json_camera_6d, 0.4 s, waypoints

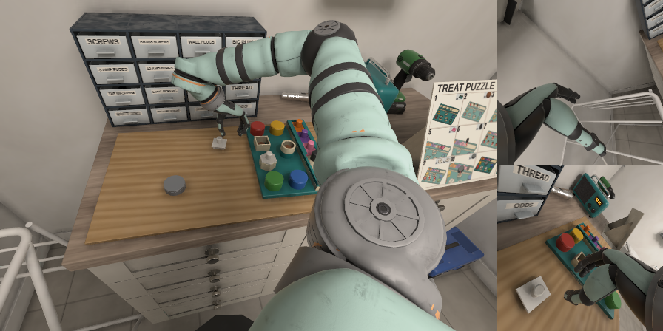R -49 -98 655, -7 70 71, 97 -13 23, 36, tips 12 15 105, 20 63 105, 5 63 105. L -476 37 83, -8 70 71, 78 49 -39, 81, tips 13 10 103, 18 -89 104, 3 -90 105. Base. Head -52 42. Camera 490, 8 -70 -71
{"right": {"position": [-0.049, -0.098, 0.655], "rotation": [-0.251, -0.699, 0.669, 0.965, -0.131, 0.226], "gripper": 0.036, "thumb": [0.012, 0.015, 0.105], "index": [0.020, 0.063, 0.105], "middle": [0.005, 0.063, 0.105]}, "left": {"position": [-0.476, 0.037, 0.083], "rotation": [0.621, -0.527, 0.580, 0.780, 0.489, -0.391], "gripper": 0.081, "thumb": [0.013, 0.010, 0.103], "index": [0.018, -0.089, 0.104], "middle": [0.003, -0.090, 0.105]}, "base": [0.000, 0.000, 0.000], "head": [-0.899, 0.738]}

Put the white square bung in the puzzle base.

{"right": {"position": [-0.091, -0.097, 0.690], "rotation": [-0.304, -0.697, 0.650, 0.950, -0.169, 0.263], "gripper": 0.036, "thumb": [0.013, 0.015, 0.105], "index": [0.020, 0.063, 0.105], "middle": [0.005, 0.063, 0.105]}, "left": {"position": [-0.476, 0.037, 0.083], "rotation": [0.622, -0.528, 0.579, 0.780, 0.488, -0.392], "gripper": 0.081, "thumb": [0.013, 0.010, 0.103], "index": [0.018, -0.089, 0.104], "middle": [0.003, -0.090, 0.105]}, "base": [0.000, 0.000, 0.000], "head": [-0.897, 0.737]}
